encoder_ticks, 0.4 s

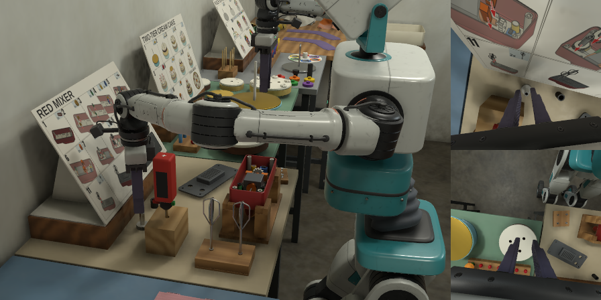R joints 143 70 -121 118 -66 100 46, 351 -328 1047, 0 0 -100, 1 100 0, 30. L joints 98 27 -106 70 101 -81 64, 569 181 885, 0 0 -100, 39 -92 0, 23. Torso joints 332. Base. Camera 114 1247 1549, 20 -89 -41, -97 -23 1
3672,2842,675,3393,1297,3180,2576,30,3162,2350,837,2843,3200,1132,2779,23,332,0,0,2048

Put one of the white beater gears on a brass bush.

3672,2842,675,3393,1297,3180,2577,30,3139,2348,834,2840,3187,1151,2780,23,332,0,0,2048
